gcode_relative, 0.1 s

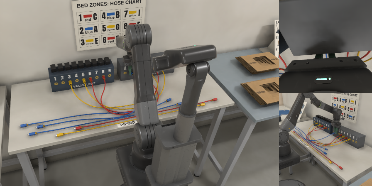R 615 -99 67, -1 0 -100, 0 -100 0, 15. Base. Camera -611 331 1006, 71 -28 -65, -33 -94 6

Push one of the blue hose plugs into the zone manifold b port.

G91 G1 X0.0 Y0.0 Z0.0 A0.0 B0.0 C0.0 S24.8
